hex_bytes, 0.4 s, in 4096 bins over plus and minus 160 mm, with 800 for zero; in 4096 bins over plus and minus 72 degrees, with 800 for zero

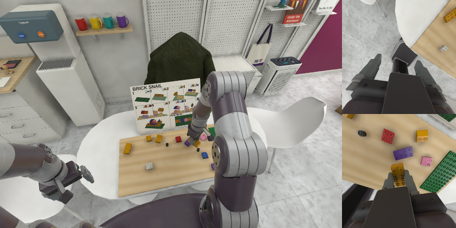R 127 715 447, -2 100 -1, 70 1 72, 31. L -337 578 168, 0 100 0, 83 0 56, 94. Base. Camera 815, 0 75 67, 100 0 0

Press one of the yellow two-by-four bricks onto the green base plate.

531C7F8D37FB805A7DC4C7FE8057FE800800800000800800800
